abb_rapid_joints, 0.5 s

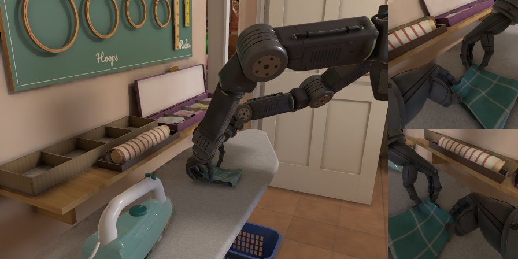R joints 46 -1 -62 52 49 -41 25, 559 132 906, -22 37 -90, 91 42 -5, 21, tips 13 23 104, 18 56 105, 3 56 105, -10 57 102, -24 58 92. L joints 90 37 -148 79 47 10 88, 543 213 906, -17 -38 -91, -96 28 7, 21, tips 13 -23 104, 18 -56 105, 3 -56 105, -11 -57 102, -23 -58 92. Torso joints 869. Base. Camera 89 1080 1366, 47 -83 -30, -87 -50 0
T_ROB_R: MoveAbsJ [46.4,-1.5,-61.8,52.1,49.5,-41.4,25.0], vmax, fine, tool0;
T_ROB_R: g_MoveTo 21.3;
T_ROB_R: Set_thumb [12.5,22.6,104.2];
T_ROB_R: Set_index [17.6,56.4,105.2];
T_ROB_R: Set_middle [3.4,56.4,105.2];
T_ROB_R: Set_ring [-10.3,56.8,102.5];
T_ROB_R: Set_little [-23.6,58.4,91.7];
T_ROB_L: MoveAbsJ [90.1,37.3,-147.9,78.9,47.1,10.5,88.1], vmax, fine, tool0;
T_ROB_L: g_MoveTo 21.0;
T_ROB_L: Set_thumb [12.6,-22.5,104.4];
T_ROB_L: Set_index [17.6,-56.1,105.3];
T_ROB_L: Set_middle [3.4,-56.1,105.4];
T_ROB_L: Set_ring [-10.9,-57.1,102.2];
T_ROB_L: Set_little [-23.5,-58.3,92.0];
Set_torso [868.7];
Set_base [0.0,0.0,0.0];

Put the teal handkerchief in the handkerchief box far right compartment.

T_ROB_R: MoveAbsJ [49.7,-2.3,-64.8,47.2,55.4,-39.1,22.4], vmax, fine, tool0;
T_ROB_R: g_MoveTo 21.1;
T_ROB_R: Set_thumb [12.7,22.3,104.3];
T_ROB_R: Set_index [17.6,56.0,105.1];
T_ROB_R: Set_middle [3.5,56.0,105.2];
T_ROB_R: Set_ring [-10.3,56.2,102.4];
T_ROB_R: Set_little [-23.6,58.6,91.7];
T_ROB_L: MoveAbsJ [89.5,35.7,-147.8,75.3,40.4,12.1,96.1], vmax, fine, tool0;
T_ROB_L: g_MoveTo 20.9;
T_ROB_L: Set_thumb [12.7,-22.8,104.4];
T_ROB_L: Set_index [17.4,-55.5,105.0];
T_ROB_L: Set_middle [3.2,-55.4,105.1];
T_ROB_L: Set_ring [-10.8,-57.2,102.2];
T_ROB_L: Set_little [-23.5,-57.9,92.0];
